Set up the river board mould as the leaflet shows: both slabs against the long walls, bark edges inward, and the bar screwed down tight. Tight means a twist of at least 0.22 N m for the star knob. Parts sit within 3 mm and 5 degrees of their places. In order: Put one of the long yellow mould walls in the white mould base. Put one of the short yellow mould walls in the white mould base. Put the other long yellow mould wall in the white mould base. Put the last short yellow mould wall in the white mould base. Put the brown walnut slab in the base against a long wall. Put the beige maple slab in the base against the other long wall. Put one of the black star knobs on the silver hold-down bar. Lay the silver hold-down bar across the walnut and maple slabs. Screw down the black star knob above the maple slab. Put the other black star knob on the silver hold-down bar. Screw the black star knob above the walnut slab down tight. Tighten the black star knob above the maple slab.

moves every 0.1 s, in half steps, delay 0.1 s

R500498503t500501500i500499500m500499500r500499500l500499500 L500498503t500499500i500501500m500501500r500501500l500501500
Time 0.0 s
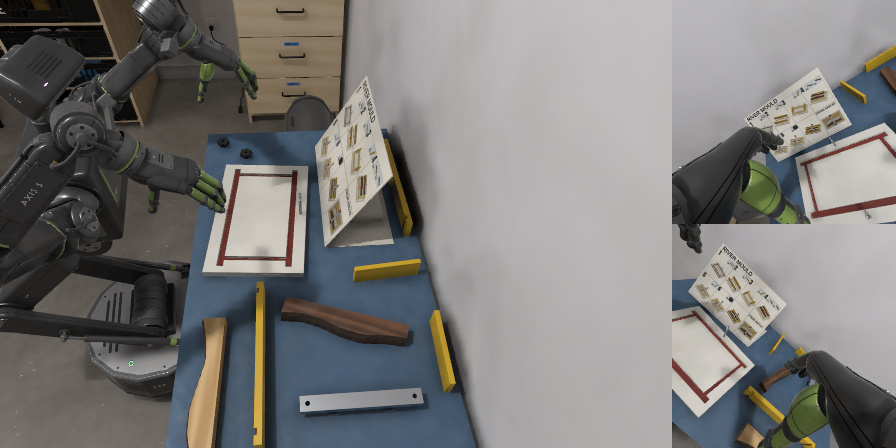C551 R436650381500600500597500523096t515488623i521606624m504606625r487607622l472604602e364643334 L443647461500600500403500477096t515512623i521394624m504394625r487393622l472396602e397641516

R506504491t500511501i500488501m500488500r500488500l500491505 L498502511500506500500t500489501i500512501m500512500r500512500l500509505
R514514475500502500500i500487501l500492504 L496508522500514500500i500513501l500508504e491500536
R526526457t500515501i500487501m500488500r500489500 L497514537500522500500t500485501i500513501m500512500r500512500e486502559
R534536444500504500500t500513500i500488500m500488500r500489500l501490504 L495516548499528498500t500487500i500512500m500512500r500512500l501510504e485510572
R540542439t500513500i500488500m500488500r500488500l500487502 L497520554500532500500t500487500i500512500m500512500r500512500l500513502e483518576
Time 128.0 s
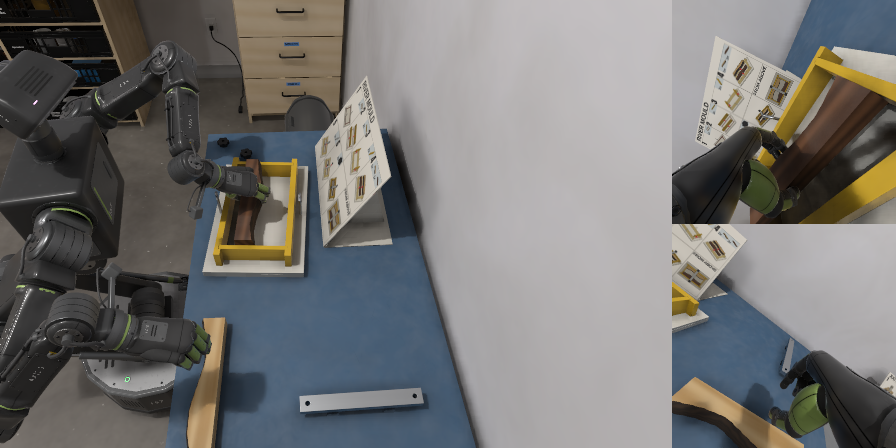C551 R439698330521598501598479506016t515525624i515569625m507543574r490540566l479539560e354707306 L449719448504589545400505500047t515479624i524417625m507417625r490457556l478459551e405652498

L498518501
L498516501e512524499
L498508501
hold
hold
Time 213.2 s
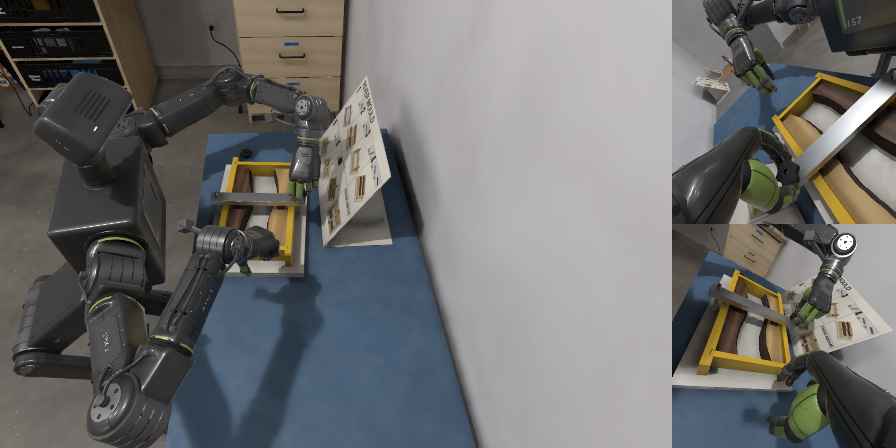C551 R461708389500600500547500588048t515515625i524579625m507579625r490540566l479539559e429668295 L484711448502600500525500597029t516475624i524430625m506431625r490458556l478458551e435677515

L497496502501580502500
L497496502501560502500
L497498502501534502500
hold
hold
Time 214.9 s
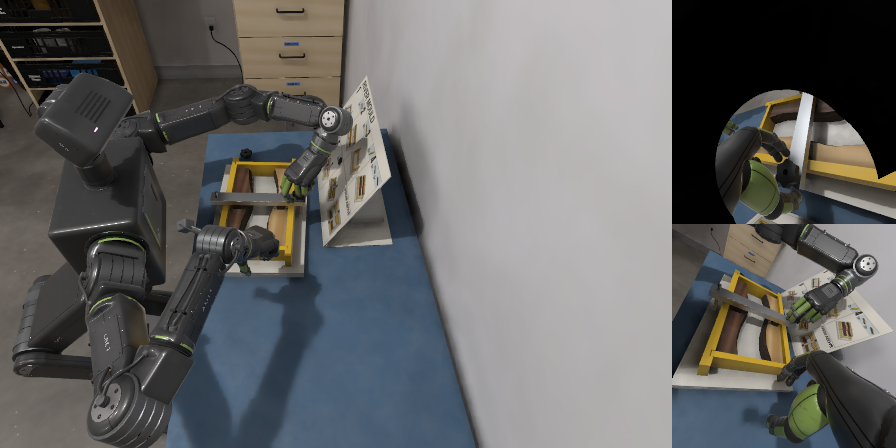C551 R461708389500600500547500588048t515515625i524579625m507579625r490540566l479539559e429668295 L483711448500600500578500562048t515484624i524421626m507422626r490460563l478460557e444678498

Lr500500502
Ll500500501
hold
L498498501500498500500
L498498501500478500500l501501501e492494520
L497498502500452500500
L496498505500428500500
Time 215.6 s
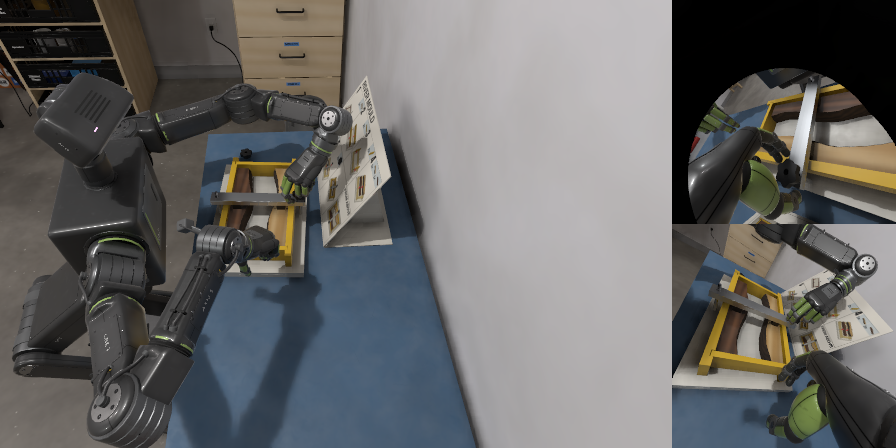C551 R461708389500600500547500588048t515515625i524579625m507579625r490540566l479539559e429668295 L484711447500600500570500571047t515484624i524421626m507422626r490460566l478461559e442677503

L498498504500410500500e454496580
L498496504499402498500
L497496502499400498500
L496496501499402498500e443468561
L497498500499402498500
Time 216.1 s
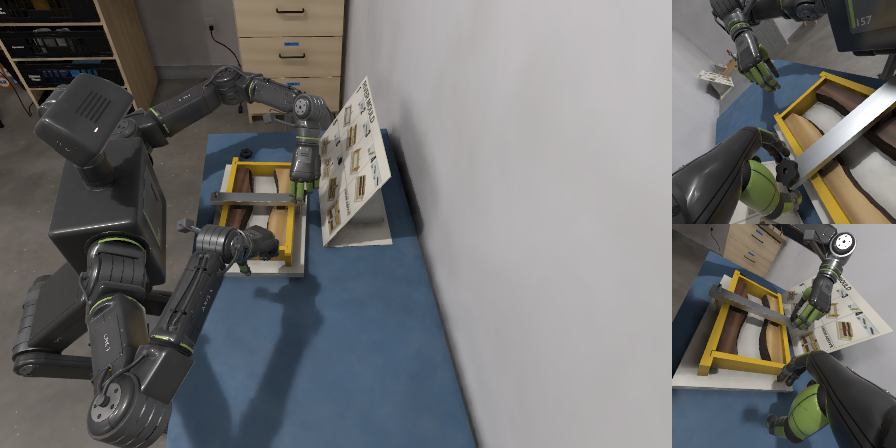C551 R461708389500600500547500588048t515515625i524579625m507579625r490540566l479539559e429669295 L483711448500600501501499600047t515484624i524421626m507422626r490460566l479461560e431675519

L497498500499406498500e453438527
L497498500497414500500e460428506
L498496501497418500500
L498498501500420500500
L497496500500420500500
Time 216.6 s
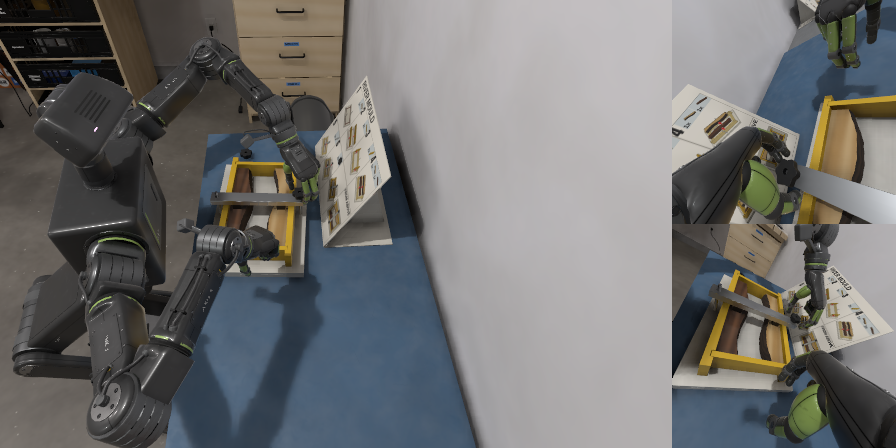C551 R461708389500600500547500588048t515515625i524579625m507579625r490540566l479539559e429669295 L483712448500600500425500566047t515484624i524421626m507422626r490460566l479461560e419659525

L497498500500416500500
L500498500500412500500e512440437
L500498500500406500500
L500498500500402500500
L500498500500400500500e530464405
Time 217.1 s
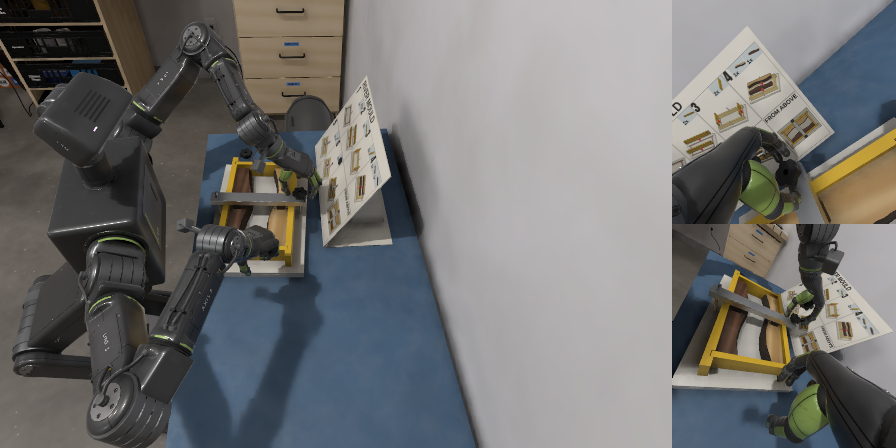C551 R461708389500600500547500588048t515515625i524579625m507579625r490540566l479539559e429668295 L483711448500600500400500490047t515484624i524421626m507422626r490460566l479461560e421643510

L498498501500400500500
L497498502501400502500e530488405
L496500501501400502500
L497500500500400500500
L497500500498402501500e539534440
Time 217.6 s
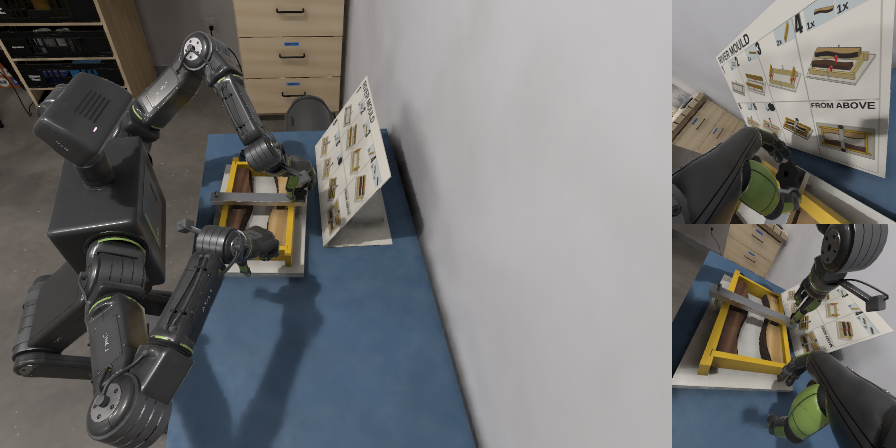C551 R461708389500600500547500588048t515515625i524579625m507579625r490540566l479539559e429668295 L484711448501600500458501409047t515484624i524421626m507422626r490460566l479461560e431639482

L497498500500420503500e542550470
L496500501500440503500e537554490
L497500502500466500500
L497500502500488500500
hold
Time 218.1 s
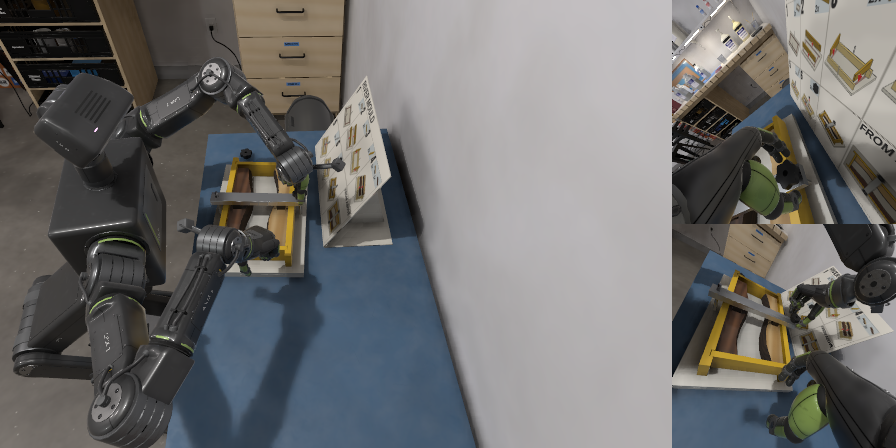C551 R461708389500600500547500588048t515515625i524579625m507579625r490540566l479539559e429668295 L483711448500600500513500401047t515484624i524421626m507422626r490460566l479461560e437648478

L498498501
hold
Lt500497500i500505500m500504500
Lt500495500i500506500m500506500
Li500506500
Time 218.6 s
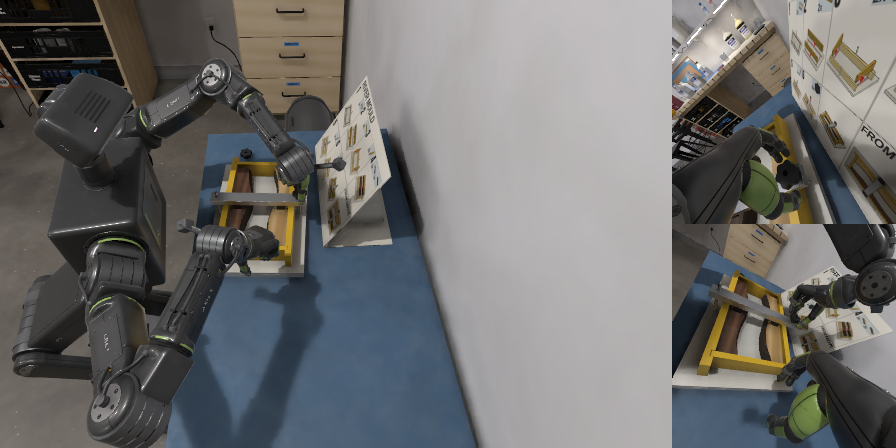C551 R461708389500600500547500588048t515515625i524579625m507579625r490540566l479539559e429668295 L483711448500600500514500401046t515484624i524422626m507423626r490460566l479461560e438648478

Lt500496500i500507500m500506500
Lt500496500i500507500m500506500
Lt500496500i500507500m500506500
Lt500496500i499502499m500501499
Li499505499m499503499
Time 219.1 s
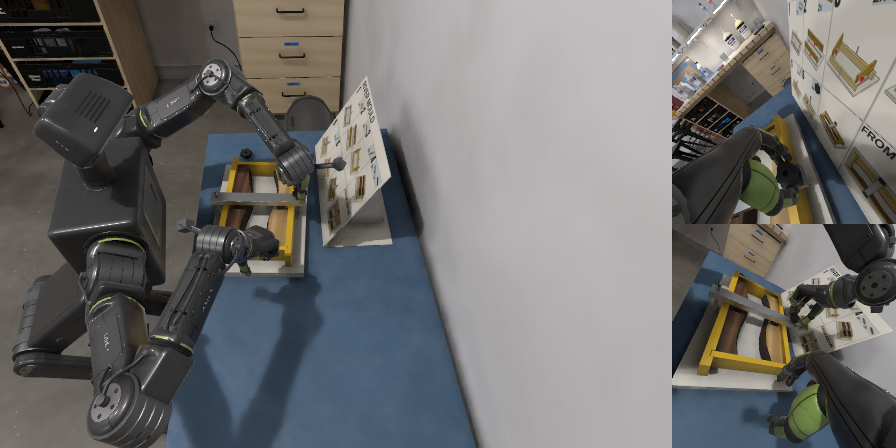C551 R461708389500600500547500588048t515515625i524579625m507579625r490540566l479539559e429668295 L483711448500600500514500401032t515478625i524432626m507432626r490460566l479461560e438648478

Lt501489498i499507498m499506498r500500498l500500498
Lt501483496i499511497m499509497r500500497
Lm500509497l501500497
Lt501483495i498512497m500510496r500500497
Lt501483496m500510497r500500497l501499497
hold
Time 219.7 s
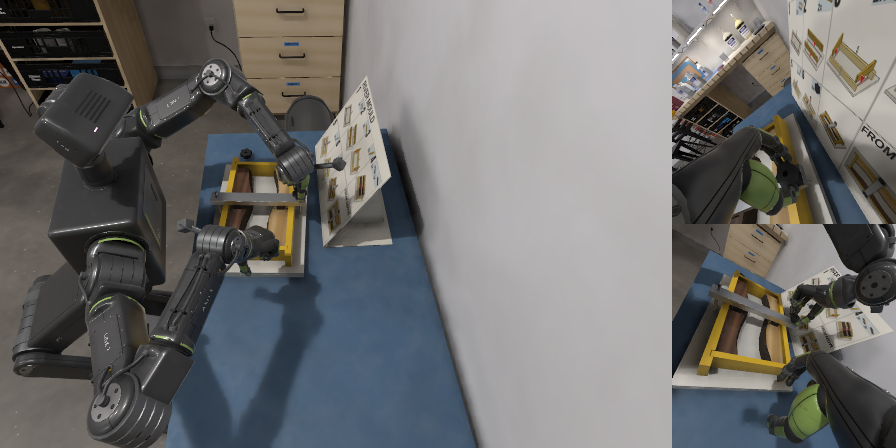C551 R461708389500600500547500588048t515515625i524579625m507579625r490540566l479539559e429668295 L483711448500600500514500401029t515477624i524432626m506432625r490460562l479461556e438648478

Lr500500497l500500498
L497498500500502500500r500499497l500500498
L497498500500520500500
L497498500499546498500
L497498500499570498500i499511497r500499498l500499498
L497498500500590500500
